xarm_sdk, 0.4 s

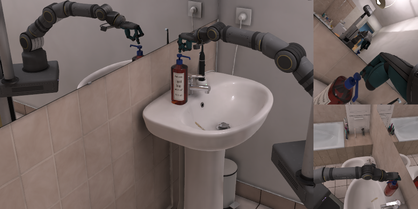R 580 455 246, 38 27 -88, 72 51 47, 0, tips 18 36 68, 15 37 103, 5 37 62. Camera -1160 847 878, 88 -14 -45, -17 -98 -2
arm.set_servo_cartesian([580.1, 454.7, 246.0, 152.2, 0.0, 125.3])
arm.set_gripper_position(0)
arm.move_thumb(17.7, 36.4, 67.6)
arm.move_index(15.0, 36.9, 103.4)
arm.move_middle(5.0, 36.7, 62.4)

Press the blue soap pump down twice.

arm.set_servo_cartesian([528.3, 419.8, 314.9, 152.0, 0.0, 125.4])
arm.move_thumb(17.7, 36.8, 67.4)
arm.move_index(14.7, 37.7, 103.0)
arm.move_middle(5.0, 36.7, 62.3)
